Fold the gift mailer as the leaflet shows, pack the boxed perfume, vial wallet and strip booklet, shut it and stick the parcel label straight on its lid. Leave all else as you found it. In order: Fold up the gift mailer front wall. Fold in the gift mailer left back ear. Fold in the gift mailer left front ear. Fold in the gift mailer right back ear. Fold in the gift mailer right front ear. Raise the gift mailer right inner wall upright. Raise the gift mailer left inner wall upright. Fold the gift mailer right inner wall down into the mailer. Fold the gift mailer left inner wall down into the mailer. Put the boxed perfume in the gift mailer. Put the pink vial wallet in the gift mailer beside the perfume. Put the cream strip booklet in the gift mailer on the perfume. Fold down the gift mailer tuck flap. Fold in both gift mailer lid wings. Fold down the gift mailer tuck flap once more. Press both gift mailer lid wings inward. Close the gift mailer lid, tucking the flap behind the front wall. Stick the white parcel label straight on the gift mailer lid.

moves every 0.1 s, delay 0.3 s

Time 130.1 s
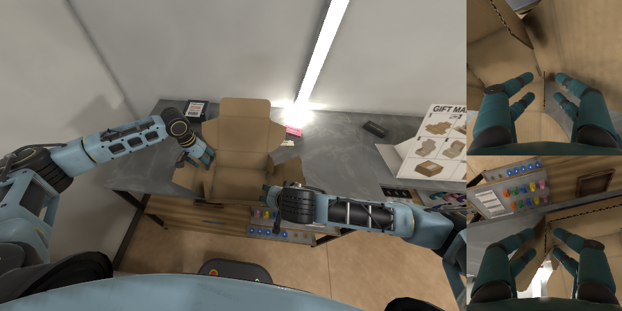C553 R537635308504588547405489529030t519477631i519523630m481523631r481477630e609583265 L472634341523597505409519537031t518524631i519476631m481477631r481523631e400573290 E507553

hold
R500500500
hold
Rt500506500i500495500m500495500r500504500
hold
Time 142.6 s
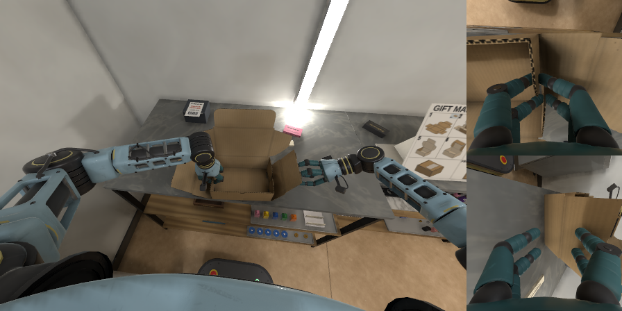C553 R561635328418557503443418502051t519487631i519554631m481554631r481487631e617580254 L479642330501599514400500508000t520497624i519484629m481493627r481507627e408578294 E507553

R469492500500500497500m500502499
R471494501500500497500
R478495500500500497500
Rm500502499
Ri500501501m500502500
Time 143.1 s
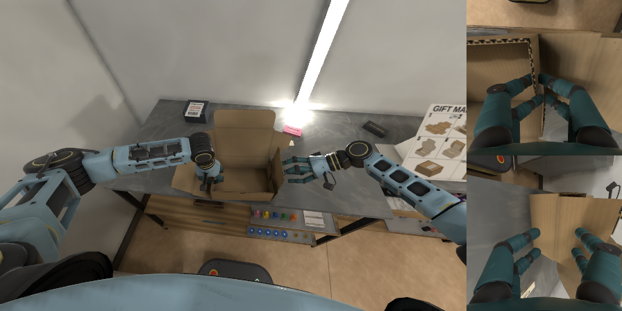C553 R550632328421561502439420502051t519487631i519554631m481554631r481487631e616580256 L479642330501599514400500508000t520497624i519483629m481493627r481507627e408578294 E507553

hold
Rm500500501
Ri500503501m500498501
R498500499i500503500
R493502499i500504499
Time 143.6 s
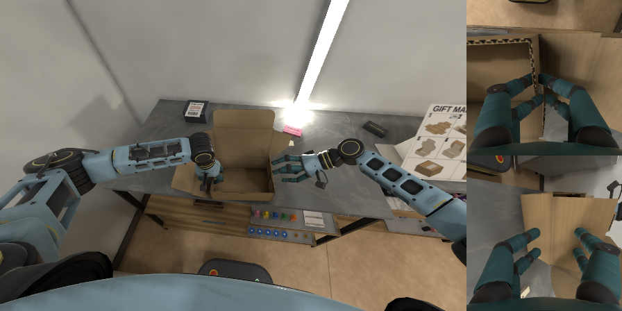C553 R546631328422562503438422502051t519487631i519554632m481557631r481487631e616580257 L479642330501599514400500508000t520497624i519483629m481493627r481507627e408578294 E507553

R487504500i500503498m500499500
R482506500i500504497
R481508500i500504497
R485507500500500495500i500502498
R489505499500500490500i500498500m500502499
